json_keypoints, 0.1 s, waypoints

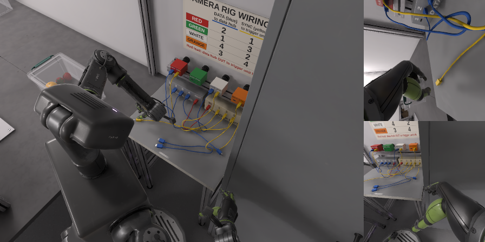R 312 -144 136, -14 61 -78, 98 22 0, 96, tips 15 -12 123, 21 106 124, 4 106 125, -13 107 122, -28 104 102. L 288 420 64, -51 37 -77, -58 -81 0, 10, tips 15 -29 124, 15 -65 126, 6 -43 74, -10 -40 66, -21 -39 60. Base. Camera 61 -356 1085, 30 50 -81, 85 -53 -1
{"right": {"points": [328.4, -217.5, 229.3, 255.1, -156.7, 136.0, 368.3, -131.6, 135.5], "thumb": [15.0, -12.0, 123.1], "index": [21.1, 105.7, 124.2], "middle": [4.0, 106.2, 125.3], "ring": [-12.5, 106.7, 121.6], "little": [-28.1, 104.4, 102.2]}, "left": {"points": [349.5, 375.4, 156.5, 279.2, 407.7, 63.5, 296.7, 431.9, 63.6], "thumb": [14.8, -29.2, 124.3], "index": [15.2, -64.9, 125.9], "middle": [6.1, -43.2, 74.2], "ring": [-9.7, -39.9, 65.7], "little": [-21.5, -39.0, 59.7]}, "base": [0.0, 0.0, 0.000]}

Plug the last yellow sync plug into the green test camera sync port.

{"right": {"points": [327.6, -216.7, 229.9, 255.1, -156.6, 135.5, 368.4, -131.8, 135.5]}, "left": {"points": [347.2, 386.2, 141.4, 275.7, 416.2, 48.5, 292.9, 441.5, 48.5], "thumb": [14.7, -29.3, 124.2], "index": [14.8, -65.0, 125.4], "middle": [5.7, -43.4, 73.8], "ring": [-9.8, -39.8, 65.4], "little": [-21.3, -39.0, 59.5]}, "base": [0.1, 0.6, 0.000]}
